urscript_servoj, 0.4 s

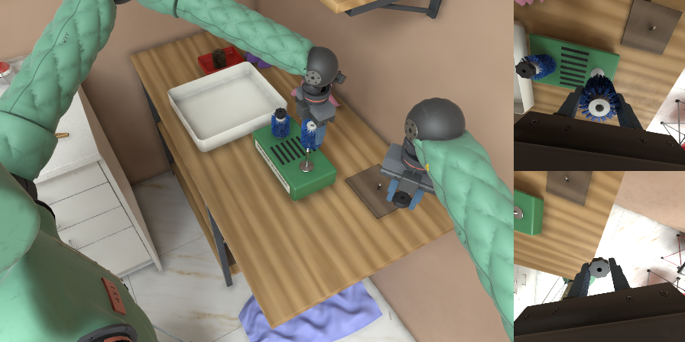R joints 92 55 -79 116 -84 101 -136, 690 -254 310, 1 0 -100, 30 -95 0, 34. L joints 113 29 -117 102 107 -71 50, 770 55 220, 0 0 -100, -27 -96 0, 57. Torso joints 654. Camera 191 -406 974, 40 48 -78, 74 -67 -4
servoj([1.6109, 0.9587, -1.3763, 2.0170, -1.4640, 1.7584, -2.3755]) # right
rq_move(177) # right
servoj([1.9765, 0.5065, -2.0421, 1.7816, 1.8636, -1.2467, 0.8739]) # left
rq_move(124) # left
set_torso([0.654])

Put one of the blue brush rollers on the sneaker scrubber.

rq_move(199) # right
servoj([1.9777, 0.5174, -2.0458, 1.7931, 1.8602, -1.2476, 0.8744]) # left
rq_move(135) # left
